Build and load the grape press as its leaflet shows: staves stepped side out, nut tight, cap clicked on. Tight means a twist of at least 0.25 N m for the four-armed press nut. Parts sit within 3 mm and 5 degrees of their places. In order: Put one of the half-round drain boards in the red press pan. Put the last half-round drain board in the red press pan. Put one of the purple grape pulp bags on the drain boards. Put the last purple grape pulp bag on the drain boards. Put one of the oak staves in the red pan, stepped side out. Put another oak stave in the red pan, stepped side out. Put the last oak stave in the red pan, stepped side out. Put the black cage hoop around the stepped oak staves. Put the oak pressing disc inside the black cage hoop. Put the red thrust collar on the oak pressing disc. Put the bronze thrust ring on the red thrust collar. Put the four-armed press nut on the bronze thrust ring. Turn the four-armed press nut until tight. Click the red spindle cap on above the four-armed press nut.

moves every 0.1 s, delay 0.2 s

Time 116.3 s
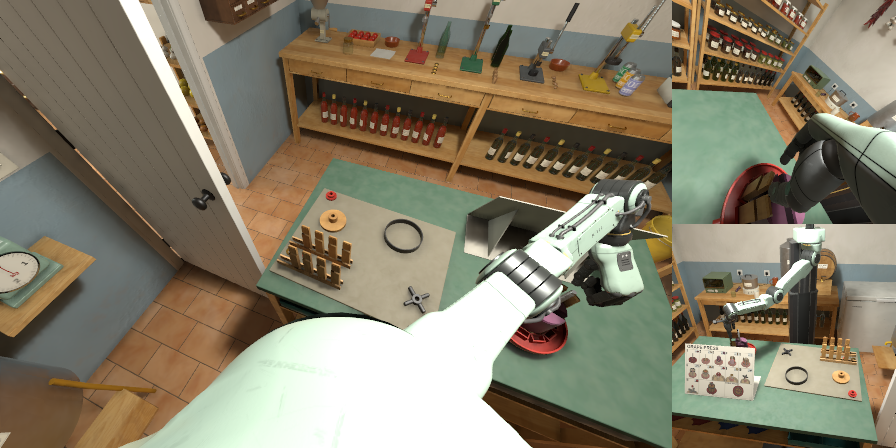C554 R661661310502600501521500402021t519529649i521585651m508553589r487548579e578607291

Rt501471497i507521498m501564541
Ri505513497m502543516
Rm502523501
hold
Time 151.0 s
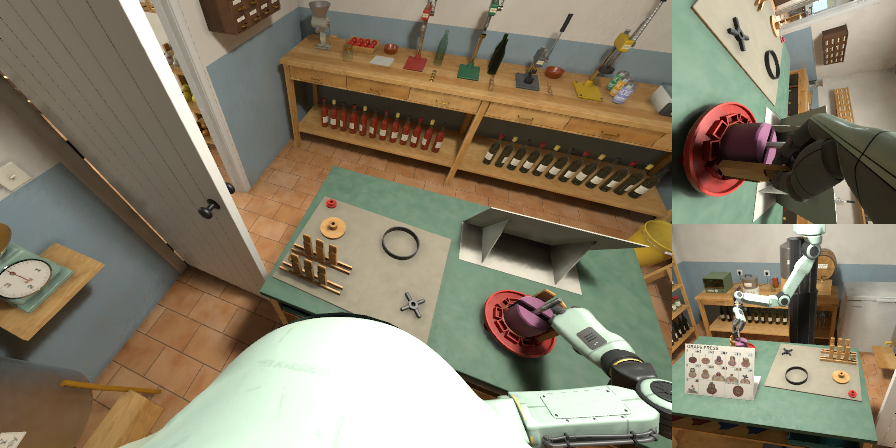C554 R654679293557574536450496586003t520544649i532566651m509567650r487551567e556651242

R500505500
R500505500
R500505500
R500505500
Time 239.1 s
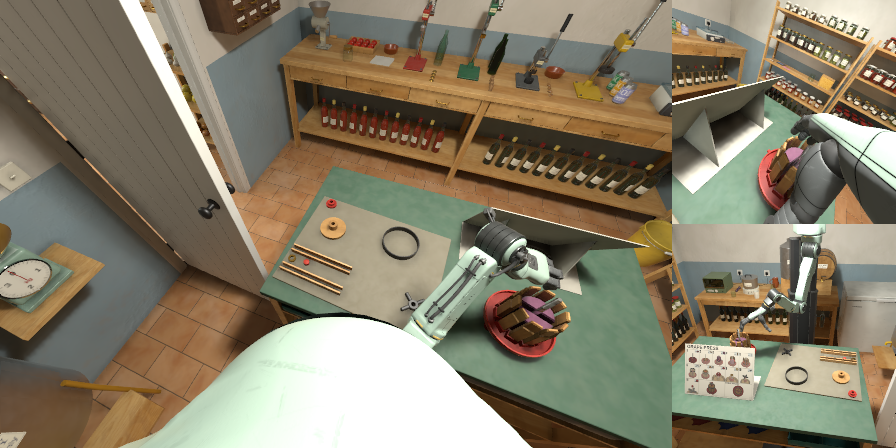C554 R616666328508597522599495486115t519465635i527646635m505647635r484646631e530659266

R463531542500482502500t500502501i500499501m500499501
R464532541500482502500t500508505i500494503m500497502
R464532541500483501500t500499499i500499500m500501500
R463532541500483501500t500503501i500497501m500499500
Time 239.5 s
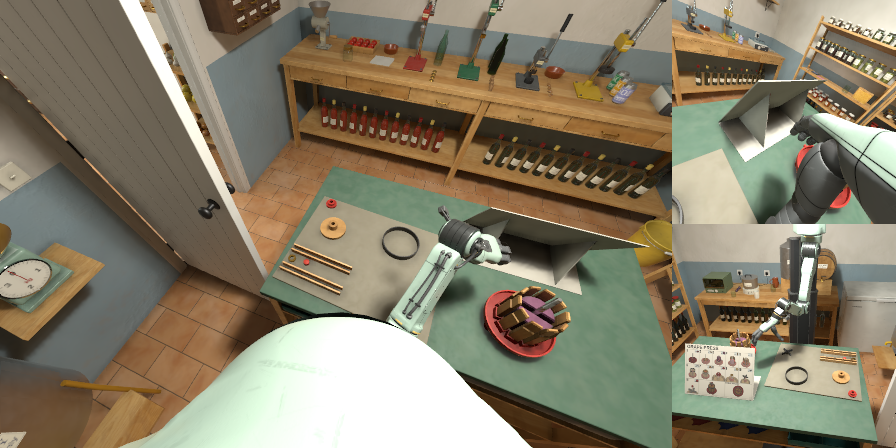C554 R598679347500598521599497513115t519468636i527644636m505646636r484646631e522661265

R463531541499483501500t500494496i500504498m500501500
R463529542499483500500t500499500i500501500
R462528543500483500500t500504503i500498501m500498501
R463527541500483501500t500511506i500493503m500496501
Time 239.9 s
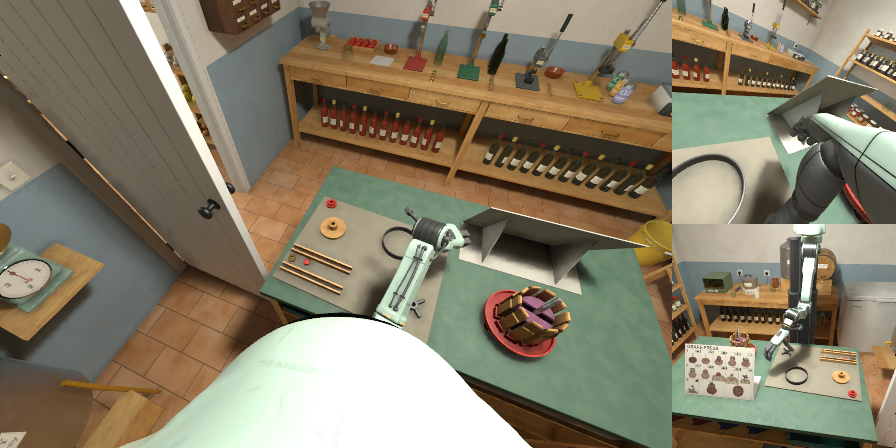C554 R582693365494598517592499538115t519469637i527643636m505645636r484646631e518662267

R469526535500486501500t500496498i500503499m500501500
R477524527500489500500
R487521515
R496517506501498501500t500497498
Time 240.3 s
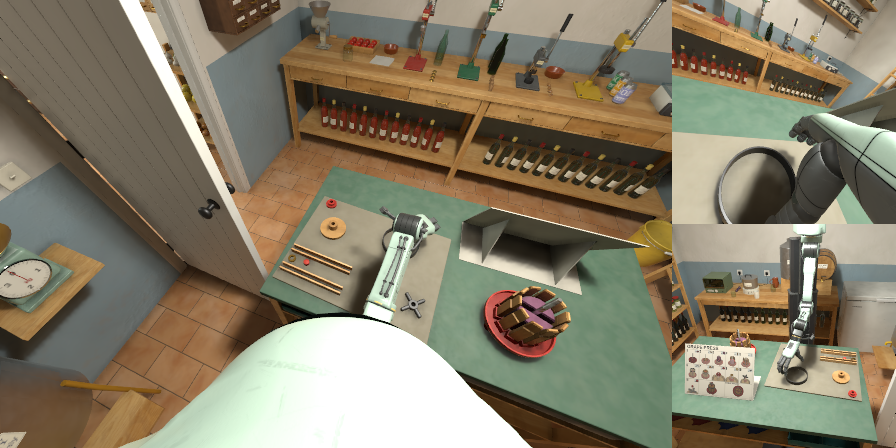C554 R567705381490599514581500558115t519472639i527642637m505644637r484646631e517660273

R500509501
R501502500501500500500
hold
hold
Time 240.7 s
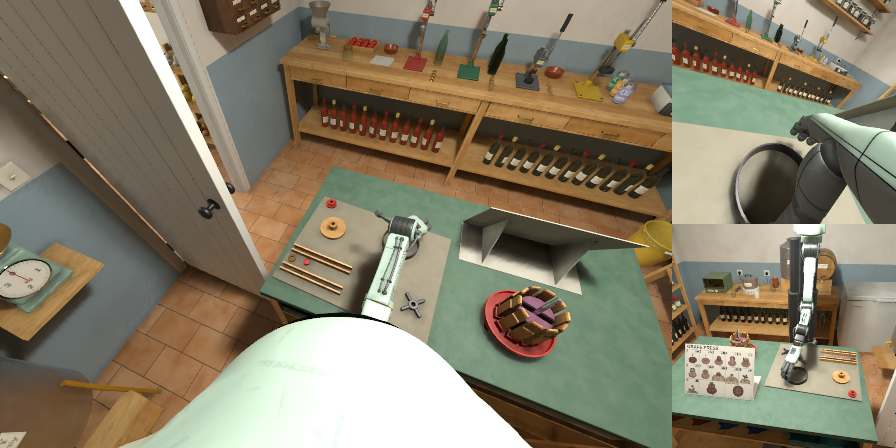C554 R564711384489598514579500562115t520466636i527645636m505646636r484646631e516659275

hold
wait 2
R500507499
R499514499
R499517499
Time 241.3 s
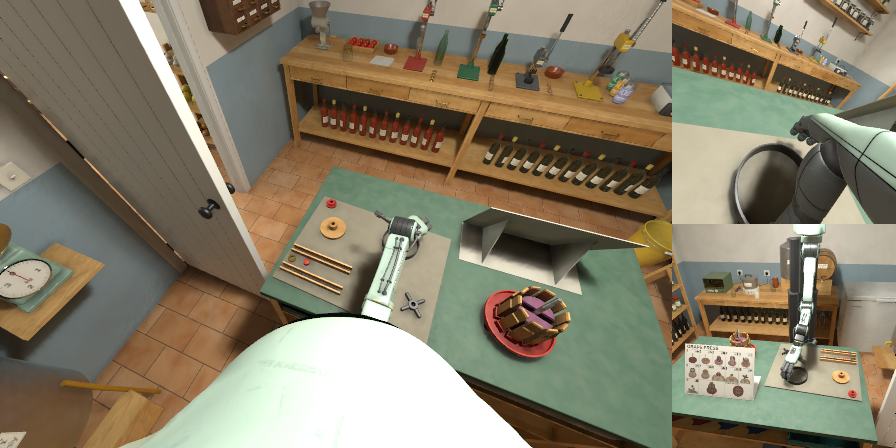C554 R564711384489598514579500561115t520466636i527645636m505646636r484646631e516659275

R500515500
R500509500
hold
hold
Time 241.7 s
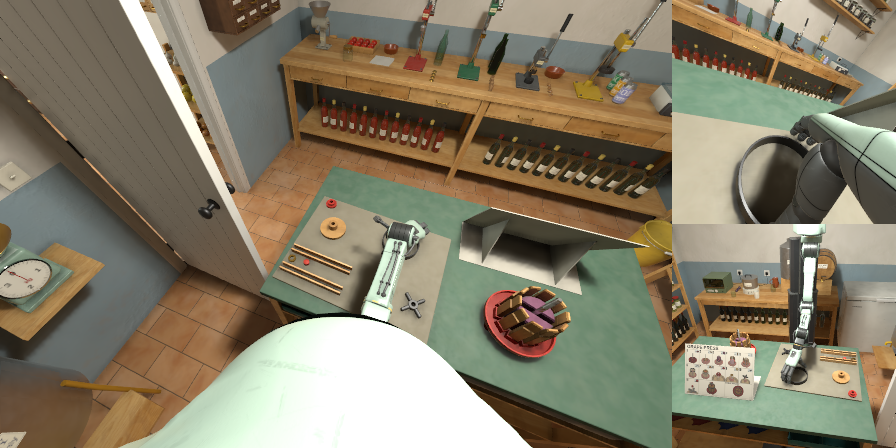C554 R564718384489598514579500562115t520466636i527645636m505646636r484646631e516660274

Rt500502501i500497502m500498502r500500501
Rt500506502i500494504m500495504r500496504
Ri500494504m500495504
Rt500504503i500495504m500494504r500495504
Rt500504503i500496503m500495503r500495504
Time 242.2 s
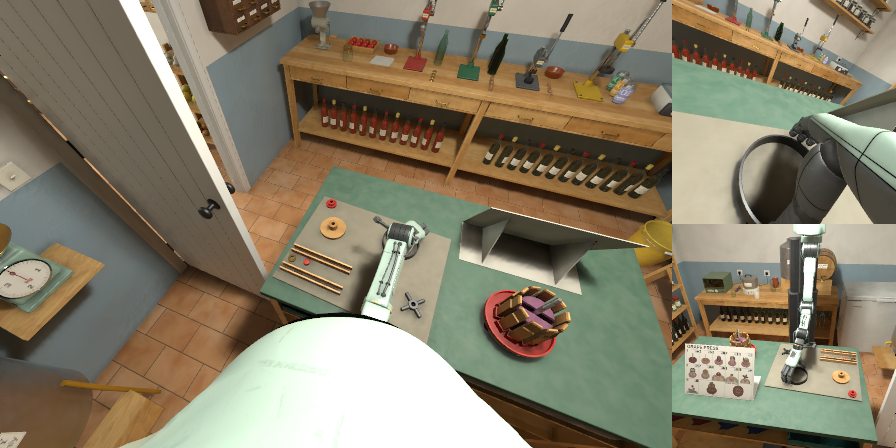C554 R564718384489598514579500561115t519471638i527641639m505642639r484644634e516660274

Rt500504503i500496503m500495503r500495504
Rt500502501i500495503m500495503r500494504
Rt500497498i500495503m500496503r499494504
Rt500496497i501500500m500496503r499494503
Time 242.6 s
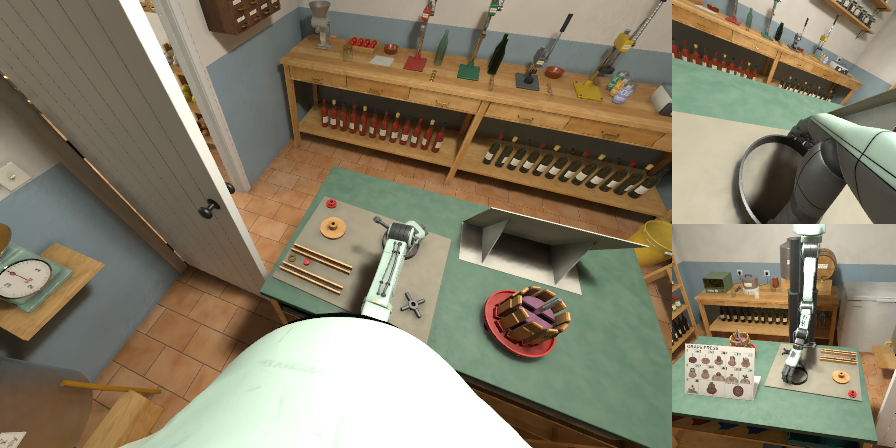C554 R564718384489598514579500561115t519474640i527636643m505636643r484638639e516660274

Rt500507503i500496502m500499500r500496503
Rt500518507i500491503m500497500
Rt501525508i499487504m500494500r500499501
Rt501522506m500493501
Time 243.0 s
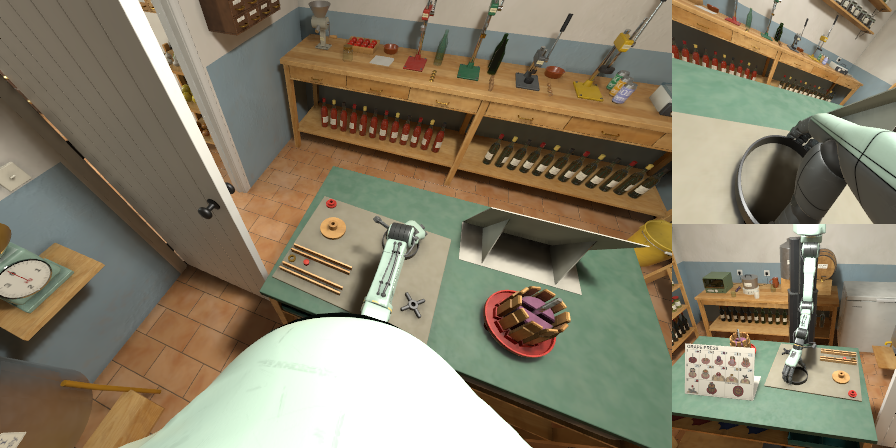C554 R564718384489598514579500561115t519475640i527634644m505634645r484631643e516660274

Rt501522506i499484505m500490502r500497501
hold
hold
R500493500i500483505m500489502r500495501
R500486500
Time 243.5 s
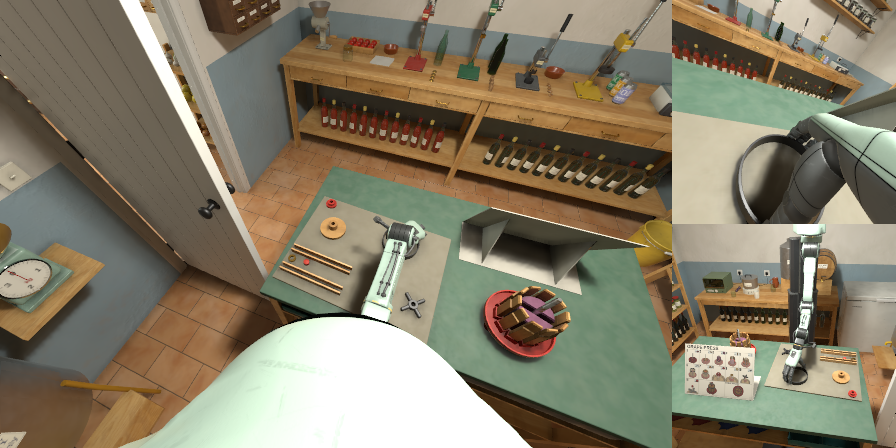C554 R564718384489598514579500562115t520478642i527634644m505634645r484629644e516660274

R501483501t498520504r500496501
R500483500
R500489500
hold
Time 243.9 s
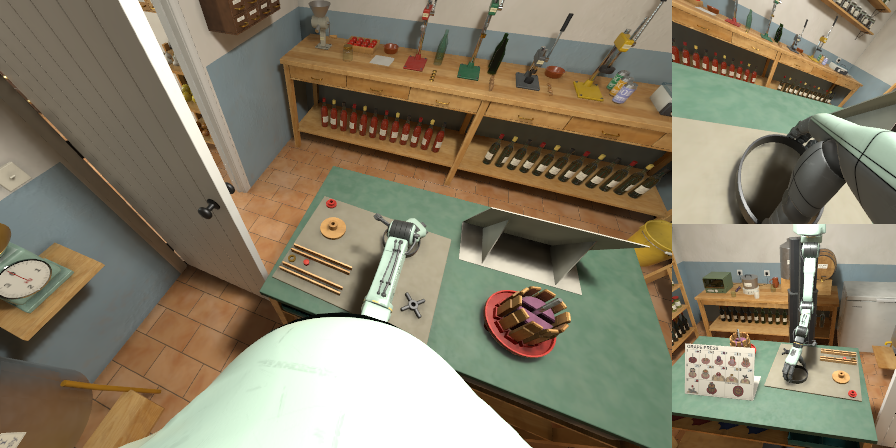C554 R564713384489598514579500561115t521479643i527634644m505634645r484628644e516660274

R500499500t496519504i500482506r501497501
hold
R501498499
R505494494
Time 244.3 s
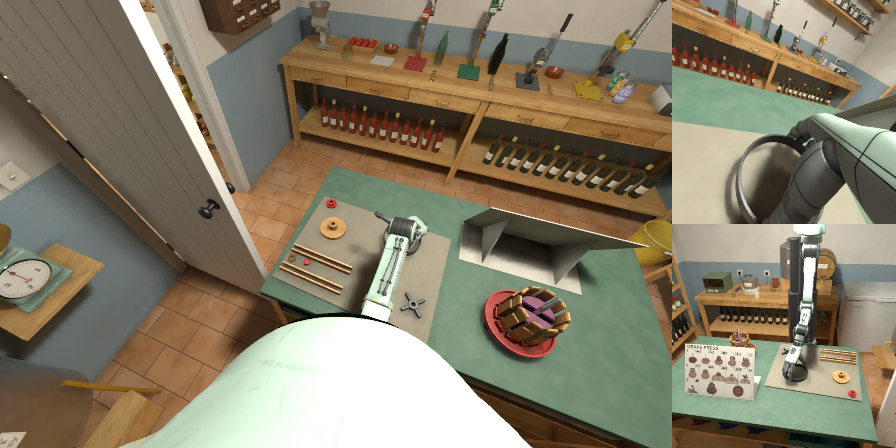C554 R564711384489598514579500561115t520479643i527634644m505634645r484629644e516660274

R512488489t497518504m501488503r500496501
R521481481499500500500
R528475474
R534471469499501499500
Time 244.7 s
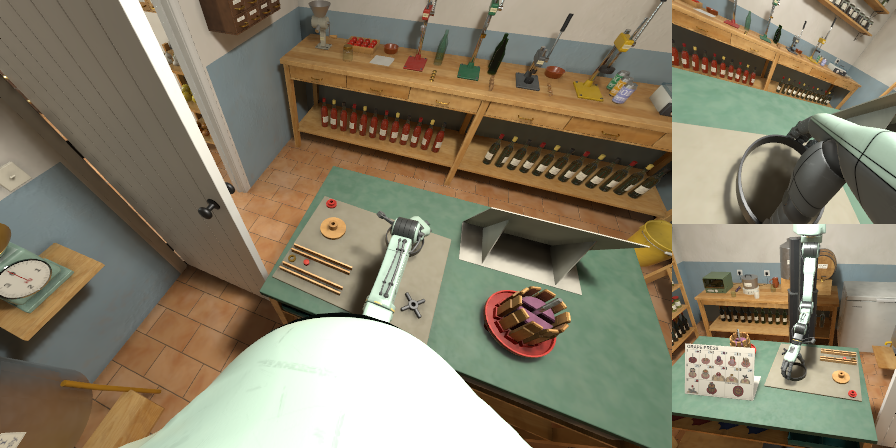C554 R567708382489598514579500561115t519479643i528634644m505634645r484629644e517660273

R538468465
R540467464t497517504i499482505r501496501
R541468463499501500500
R541469463
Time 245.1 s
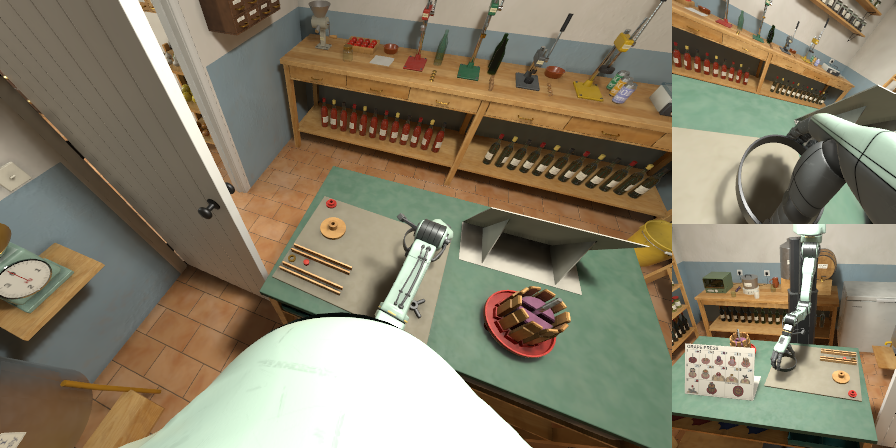C554 R581697369490599513579499561115t519479643i528634644m506634646r483628644e520661268

R541469463
R540467463499501499500
R539465464498501499500
R538463466498501499500t498516503
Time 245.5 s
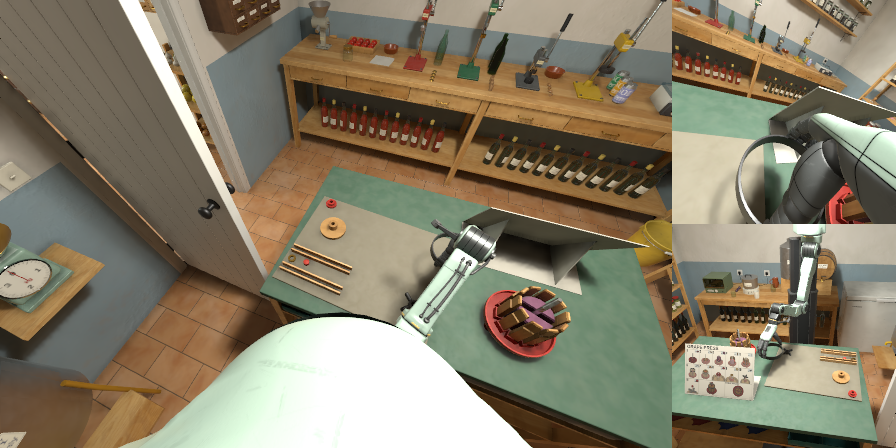C554 R599683352491599513580500560115t519478643i528634644m506634646r484628644e528660266

R537462467498501499500
R538464466
R540468463499501499500
R542478460500501500500
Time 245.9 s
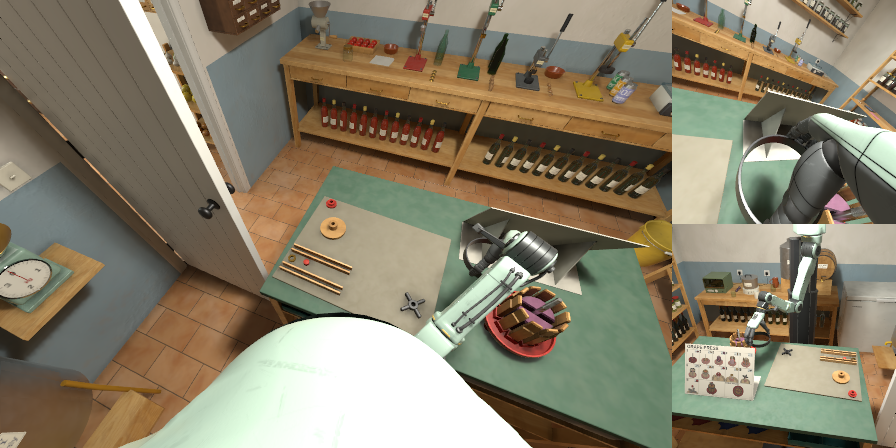C554 R616668337492599511581500559115t519478643i528634644m506634646r484628644e539656266

R543488458501502501500
R541500458502502501500i498481505m500487502
R536510462502502501500
R525519472502501501500
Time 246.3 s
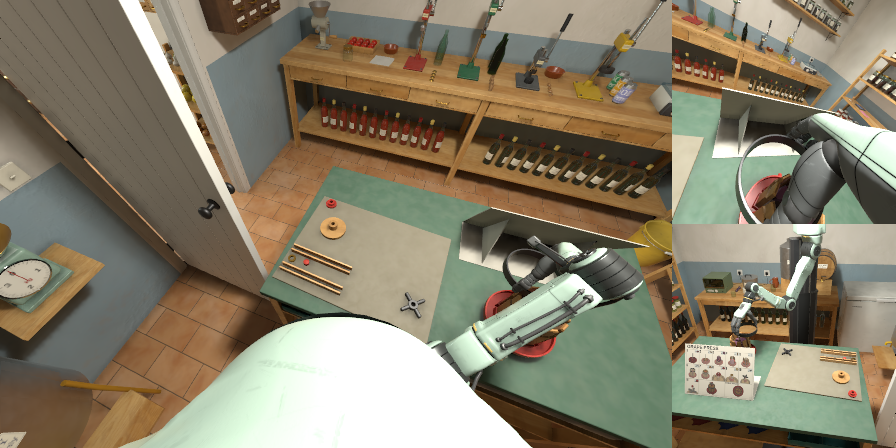C554 R634658320492599512582500558115t519479643i528634644m506634646r484628644e552650262

R515523484
R506524494500501500500
R501523499
R499520500
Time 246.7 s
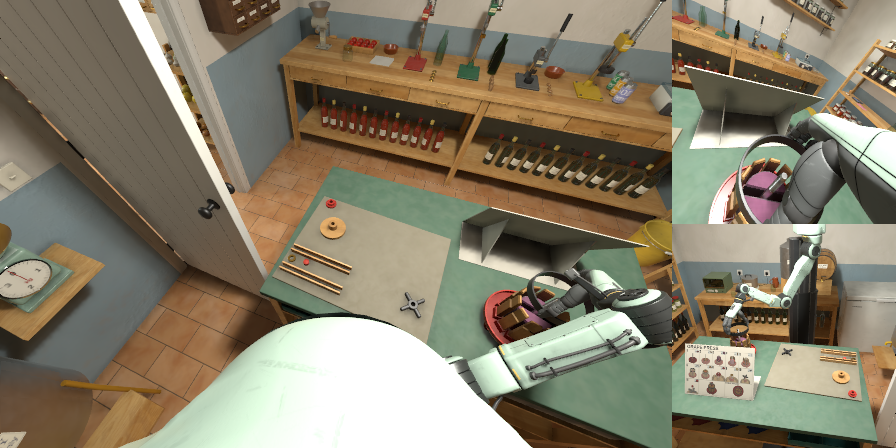C554 R646666307490598515582500557115t519479643i527634644m505634646r484628644e556649256

R499515500500500499500
R499507500
R499502500
hold
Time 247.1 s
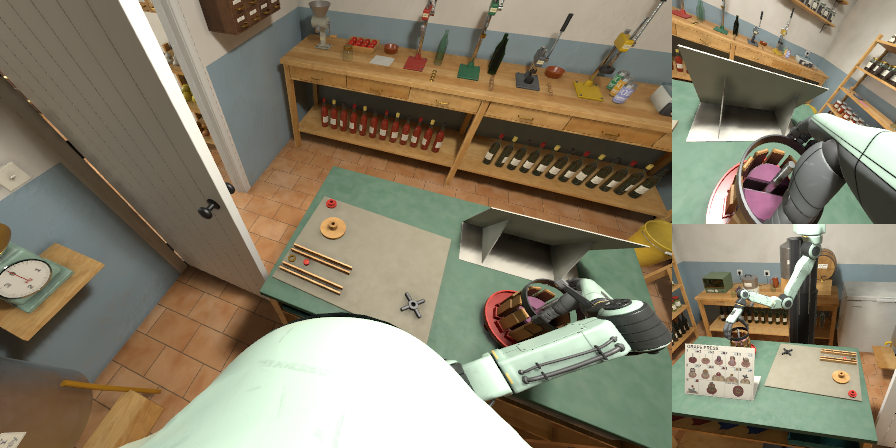C554 R647675307490598515583500556115t519479643i527634644m505634646r484628644e554651254

hold
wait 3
R499499500
R498501500
R498502500
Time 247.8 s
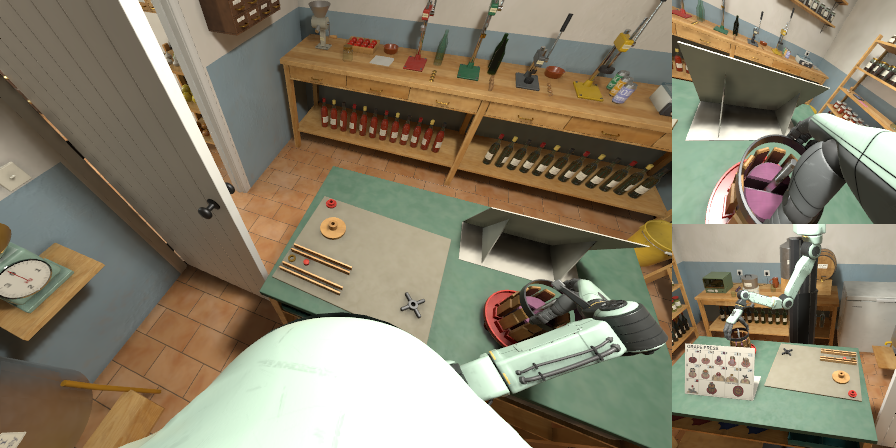C554 R647676307490598515583500556115t519479643i527634644m505634646r484628644e553652254

R499503500
R500504500
R500504500
R500504500
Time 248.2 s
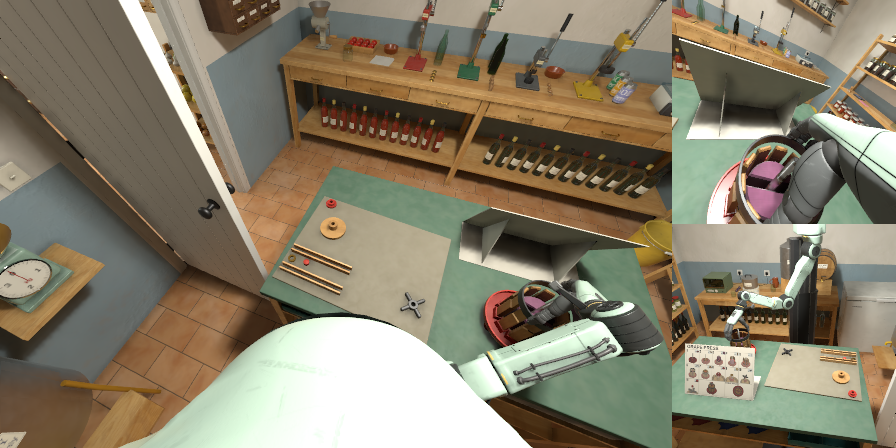C554 R646677307490598515583500556115t519479643i527634644m505634646r484628644e552652254

R500504499
R500503499
R499503500
R499504500
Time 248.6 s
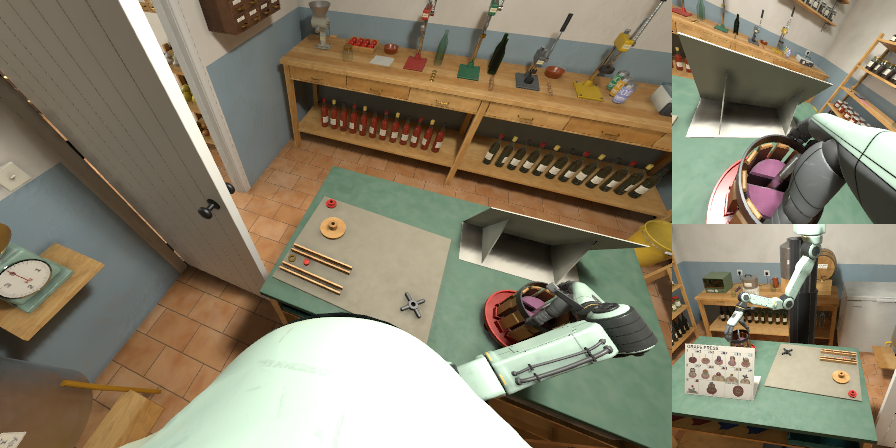C554 R646680307490598515583500556115t519479643i527634644m505634646r484628644e552652254

R500504500
R500504500
R499504500
R499504499
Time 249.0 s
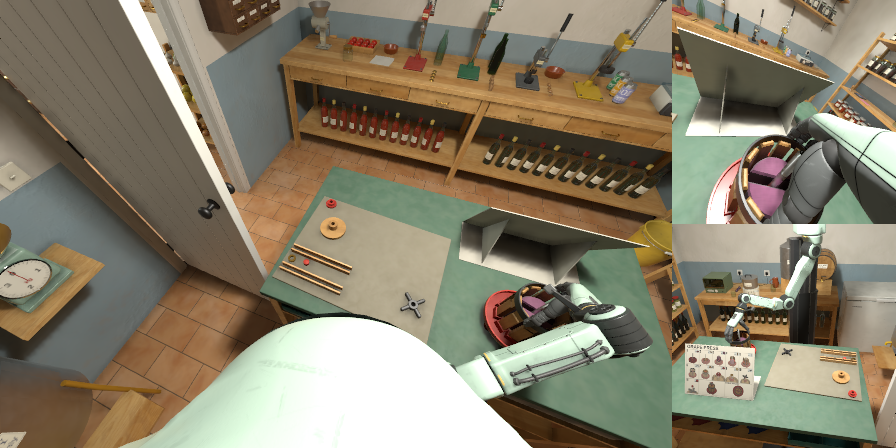C554 R646682307490598515583500556115t519479643i527634644m505634646r484628644e551653254

R500504499
R500504500
R500504500
R499504500
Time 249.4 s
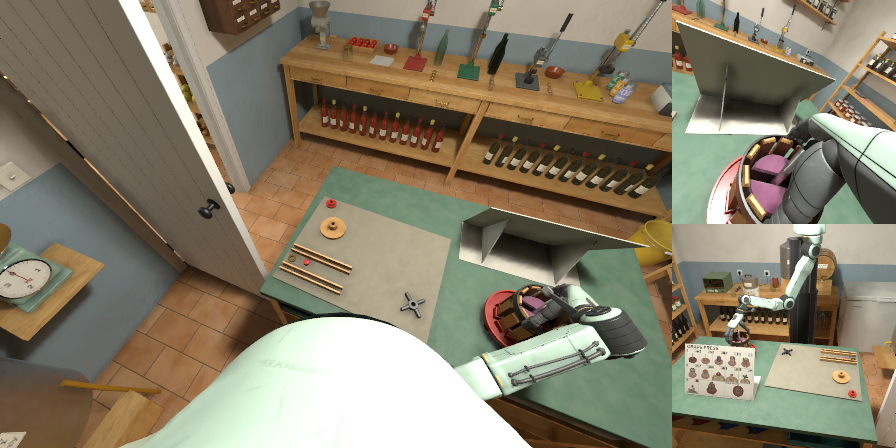C554 R646684307490598515583500556115t519479643i527634644m505634646r484628644e551653254

R499504500
R500504500
R500504500
R500502500
